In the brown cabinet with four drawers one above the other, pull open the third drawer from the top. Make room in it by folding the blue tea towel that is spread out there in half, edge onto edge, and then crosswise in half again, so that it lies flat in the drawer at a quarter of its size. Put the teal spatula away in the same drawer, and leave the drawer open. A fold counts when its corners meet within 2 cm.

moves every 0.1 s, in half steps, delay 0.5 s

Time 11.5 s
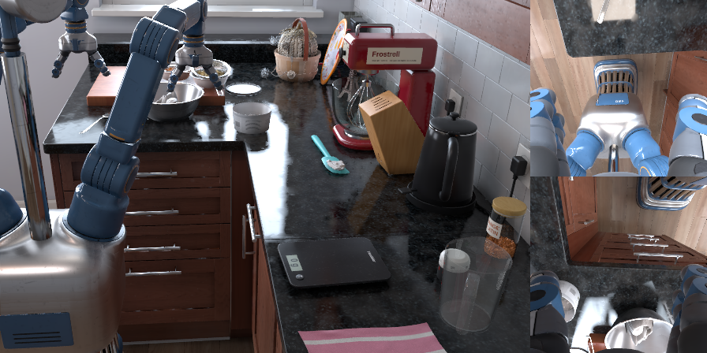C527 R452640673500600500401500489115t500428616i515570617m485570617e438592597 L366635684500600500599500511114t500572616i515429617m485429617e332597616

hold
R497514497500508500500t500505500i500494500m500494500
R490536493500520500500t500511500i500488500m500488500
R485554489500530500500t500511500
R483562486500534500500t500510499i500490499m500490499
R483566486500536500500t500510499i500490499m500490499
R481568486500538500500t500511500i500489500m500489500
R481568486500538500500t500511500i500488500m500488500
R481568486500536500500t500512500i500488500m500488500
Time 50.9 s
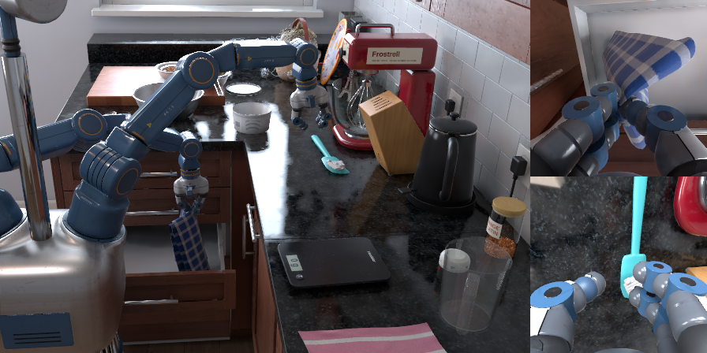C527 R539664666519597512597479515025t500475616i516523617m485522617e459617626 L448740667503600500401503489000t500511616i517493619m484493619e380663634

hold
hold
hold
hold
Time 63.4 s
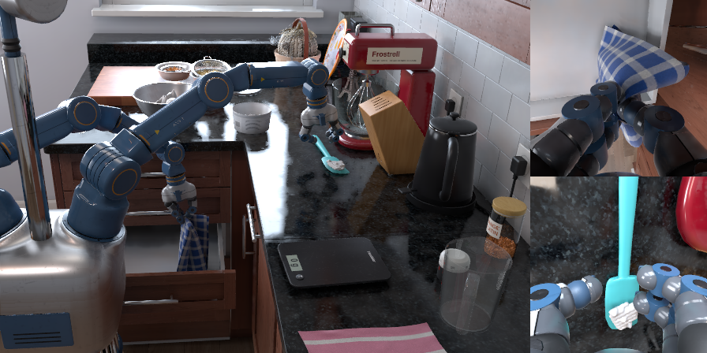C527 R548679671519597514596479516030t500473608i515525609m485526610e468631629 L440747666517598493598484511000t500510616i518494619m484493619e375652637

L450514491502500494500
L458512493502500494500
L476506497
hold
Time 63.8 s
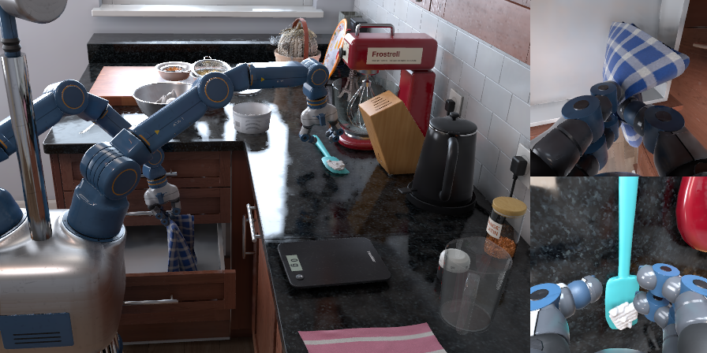C527 R548679671519597514596479516030t500473608i515525609m485526610e468631629 L427748664523597496597477511000t500510616i518494619m484493619e367642640

hold
hold
hold
hold
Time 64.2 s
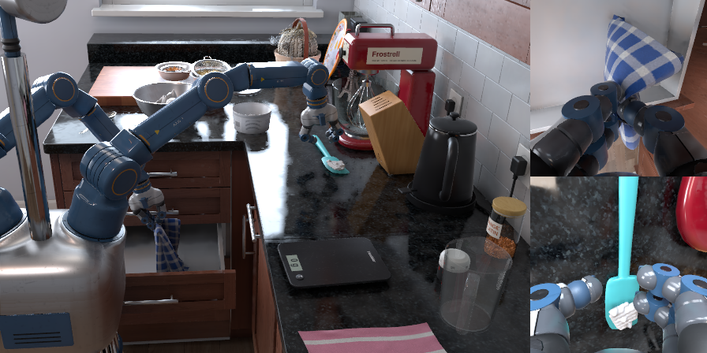C527 R548679671519597514596479516030t500473608i515525609m485526610e468631629 L417751663528596497596472510000t500510616i518494619m484493619e359638643

hold
hold
hold
hold
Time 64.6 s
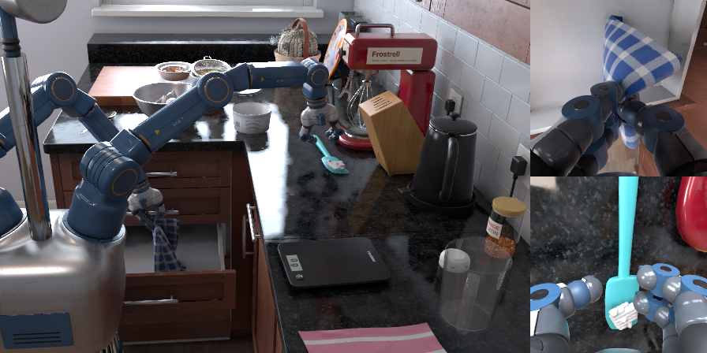C527 R548679671519597514596479516030t500473608i515525609m485526610e468631629 L417751663528596497596472510000t500510616i518494619m484493619e359638643

hold
hold
hold
hold
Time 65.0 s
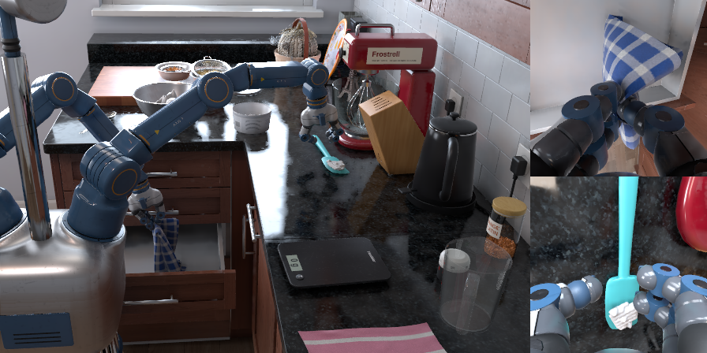C527 R548679671519597514596479516030t500473608i515525609m485526610e468631629 L417751663528596497596472510000t500510616i518494619m484493619e359638643

hold
hold
hold
hold
hold
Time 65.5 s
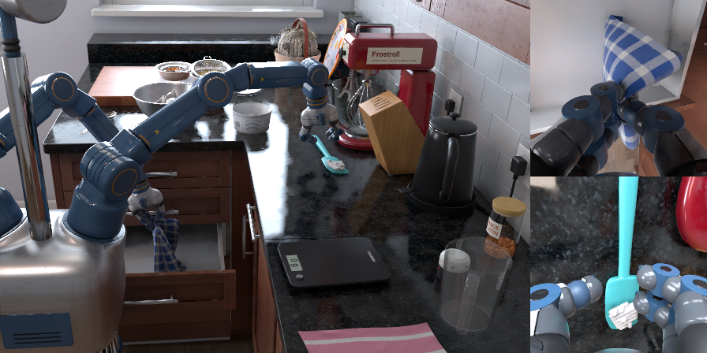C527 R548679671519597514596479516030t500473608i515525609m485526610e468631629 L417751663528596497596473510000t500510616i518494619m484493619e359638643

hold
L503496499502498501500
L523484501503498505500
L547470504501498509500e536496480
L561464506503496511500e546502474
L565464507502494513500e555506465
L567470506502492513500e565516459
L569476507501490511500e562526461
L567484506500488508500
L565490507500490506500
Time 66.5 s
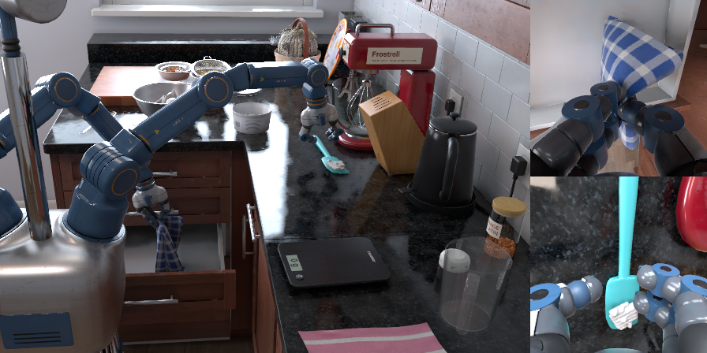C527 R548679671519597514596479516030t500473608i515525609m485526610e468631630 L422748663525597499596476511000t500510616i518494619m484493619e363637640

L558494508498490506500
L549496505499492504500
L529498503499496502500
hold
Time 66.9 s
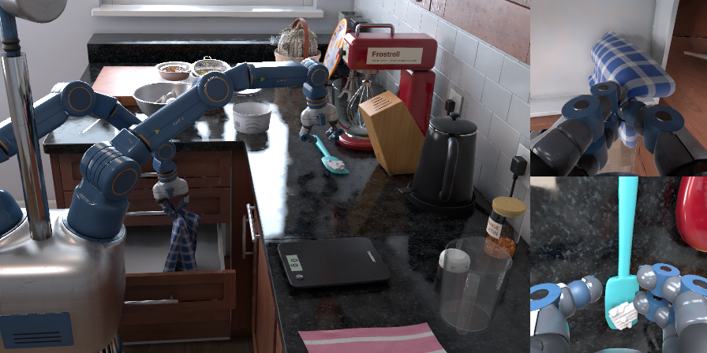C527 R548679671519597514596479516030t500473608i515525609m485526610e468631630 L437741664515599501597485517000t500510616i518494619m484493619e376641632

hold
hold
hold
hold
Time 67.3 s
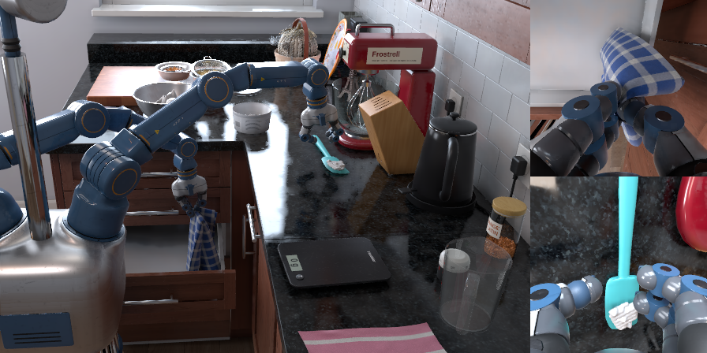C527 R548679671519597514596479516030t500473608i515525609m485526610e468631630 L450740665511599501596490524000t500510616i518494619m484493619e385653627

hold
L498500499
L490514499501500496500
L478528497502500492500
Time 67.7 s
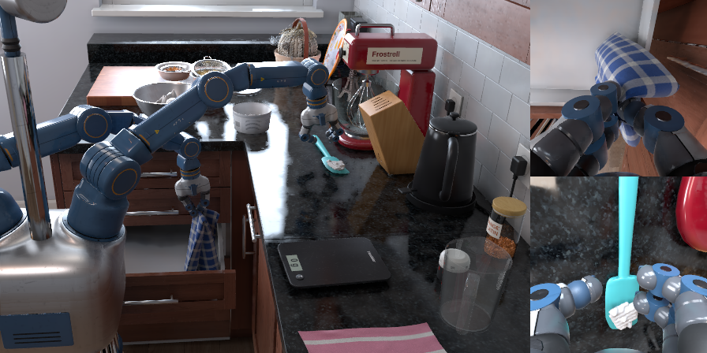C527 R548679671519597514596479516030t500473608i515525609m485526610e468631630 L451740666510599501596490525000t500510616i518494619m484493619e385655627

L462526495500500492500
L448518492500500492500e476452511
L440512492502502492500
L436510491502504492500
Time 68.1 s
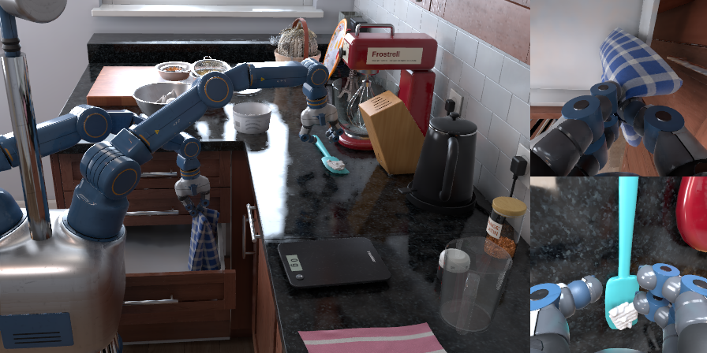C527 R548679671519597514596479516030t500473608i515525609m485526610e468631630 L451740666510599501596490525000t500510616i518494619m484493619e385655627

L433510492502504492500
L433510492502504492500
L434514490502506492500
L436516491500506492500
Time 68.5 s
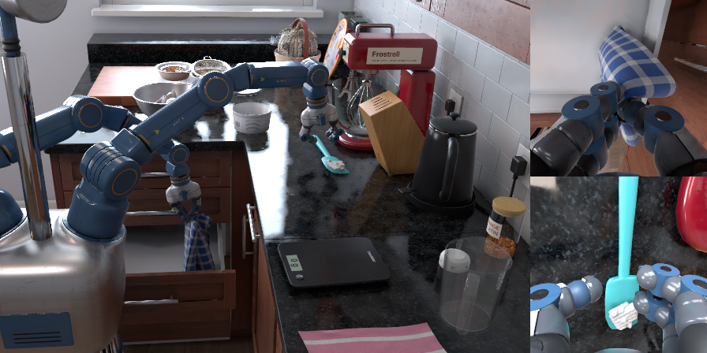C527 R548679671519597514596479516030t500473608i515525609m485526610e468631630 L443745665516599501596484525000t500510616i518494619m484493619e381647630

L436520491500506494500
L436524491502506494500
L436528491502504494500
L436532491502504494500
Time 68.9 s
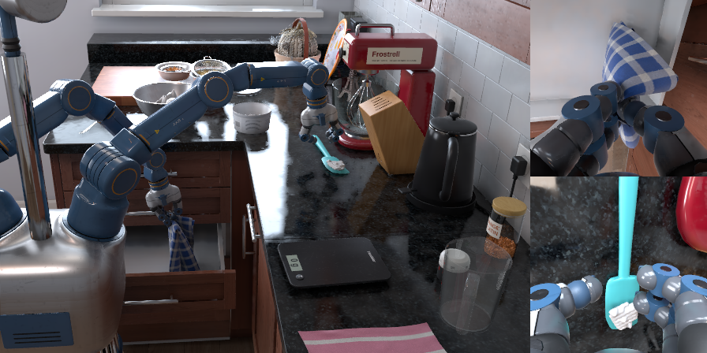C527 R548679671519597514596479516030t500473608i515525609m485526610e468631630 L429748663522597503595478521000t500510616i518494619m484493619e372638633

L438536491503504497500
L438540491503504499500
L440544490501504498500
L442548491501504498500
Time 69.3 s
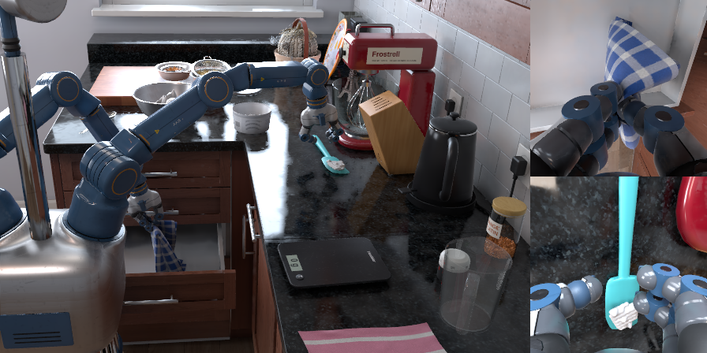C527 R548679671519597514596479516030t500473608i515525609m485526610e468631630 L414753662528596503595472517000t500510616i518494619m484493619e363635639

L445552494501504498500
L447556494
L452558494
L456560493e485550516
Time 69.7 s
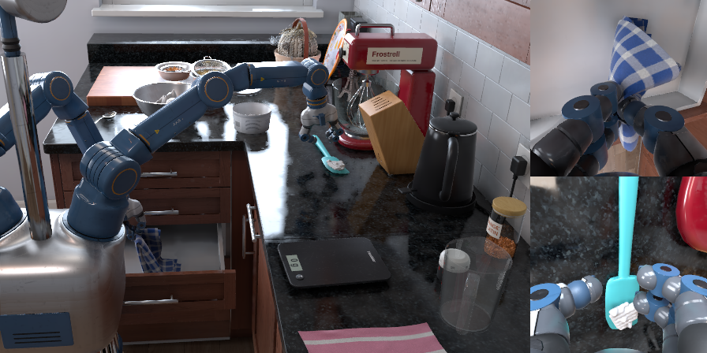C527 R548679671519597514596479516030t500473608i515525609m485526610e468631630 L400760660531595504594469513000t500510616i518494619m484493619e354638645

L460560494e485552514
L462558495502500501500
L466554496
L470550495
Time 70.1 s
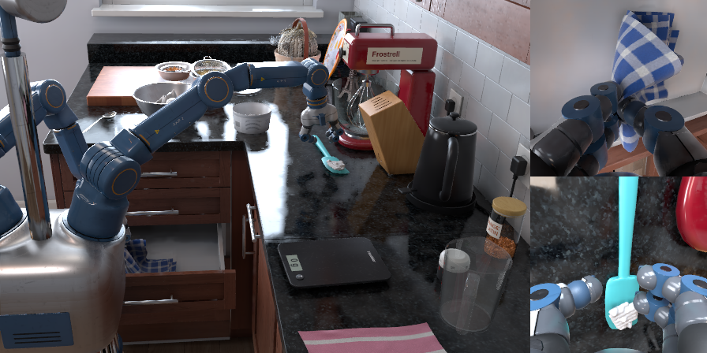C527 R548679671519597514596479516030t500473608i515525609m485526610e468631630 L388772659532595503594468511000t500510616i518494619m484493619e346647652

L474544496499500502500
L480536498
L488520498499500502500
hold
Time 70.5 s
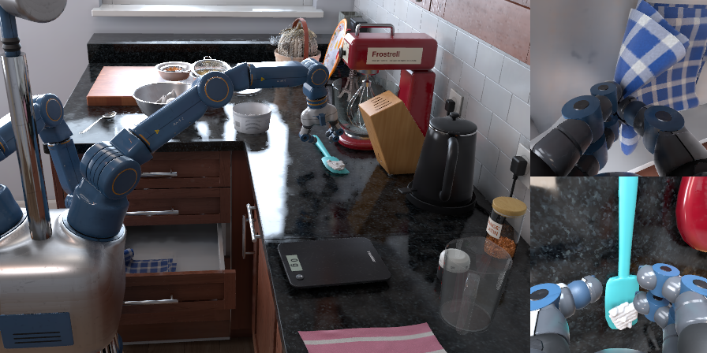C527 R548679671519597514596479516030t500473608i515525609m485526610e468631630 L379785658532595503594468510000t500510616i518494619m484493619e343659655

hold
hold
hold
Rt500503502i500499502m500499502
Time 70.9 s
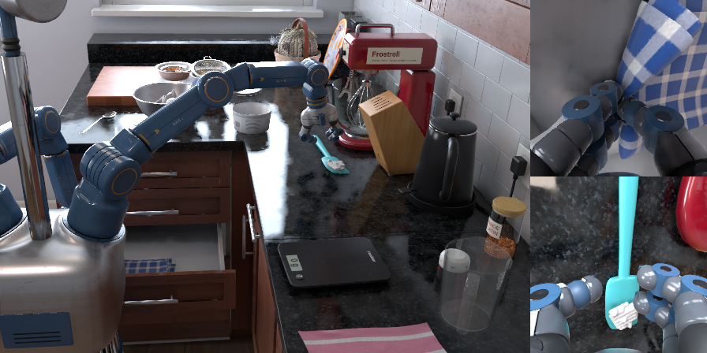C527 R548679671519597514596479516030t500473608i515525609m485526610e468631630 L373795657531595503594468510000t500510616i518494619m484493619e339668657

Rt500514505i499498508m500498507
Rt500526503i498498513m500498512
Rt500531499i497498512m500497512
Rt500527494i497498508m500498508
hold
Rt500510493i499499501m500499501
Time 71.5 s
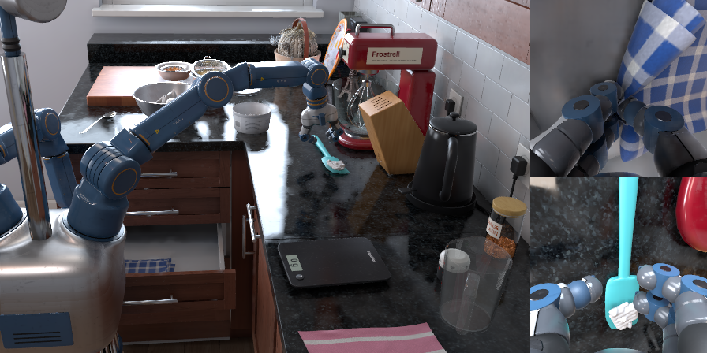C527 R548679671519597514596479516030t500474608i515525609m485526610e468631630 L373796657531595503595469510000t500510616i518494619m484493619e339669657

Rt500503498i500497499m500497499
Rt500498502i501497494m500496494
Rt500494505i502497483m500496483
Rt500491506i503504474m500504474
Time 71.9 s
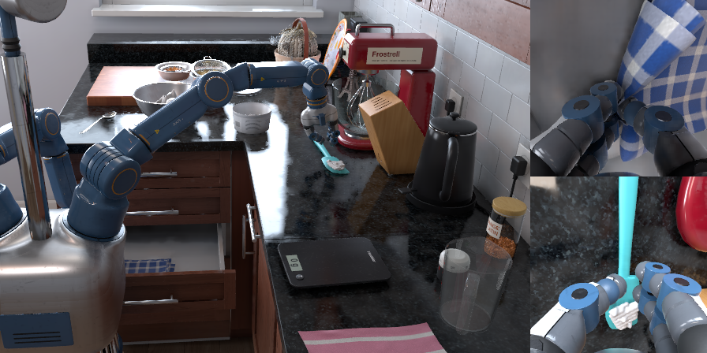C527 R548679671519597514596479516004t500500613i513526623m485526624e468631630 L373796657531595503595469510000t500510616i518494619m484493619e339669657

Rt500494504i502508476m500508476
hold
Rt500497502
hold
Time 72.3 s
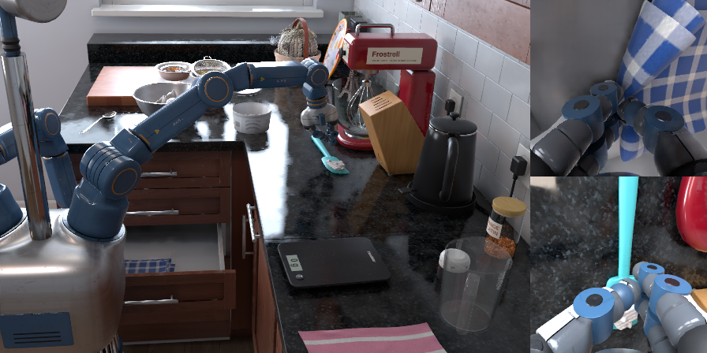C527 R548679671519597514596479516000t500508608i512523623m485523623e468631630 L373796657531595503595469510000t500510616i518494619m484493619e339669657

Rm500502499
R475496499498492499500
R442490497494482500500
R414484494489474501500
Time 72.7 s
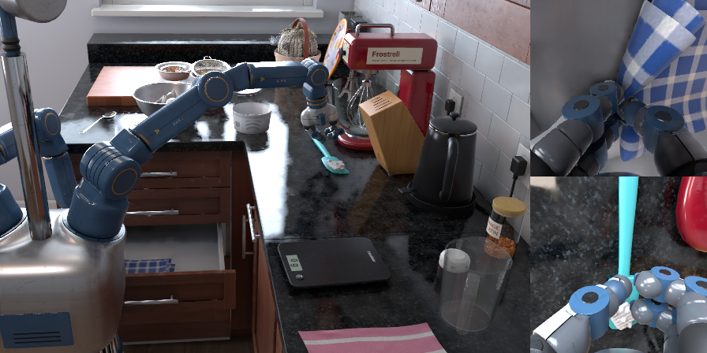C527 R548679671519597514596479516001t500501613i515525598m484524597e468631630 L373796657531595503595469510000t500510616i518494619m484493619e339669657

R399486494489468501500e426420488
R395488493487466502500e429426478
R395486493487466502500e441434467
R397484493487468502500
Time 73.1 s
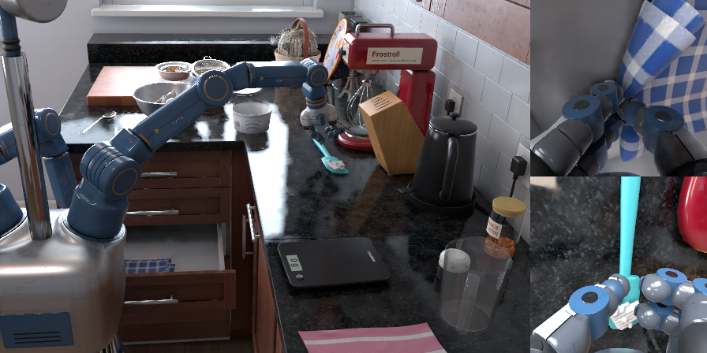C527 R546679671519597514596479519006t500499614i515528595m485527595e466628630 L373796657531595503595469510000t500510616i518494619m484493619e339669657

R395486495487468502500
R395488495487466502500
R395490495489466503500
R397500493489466501500
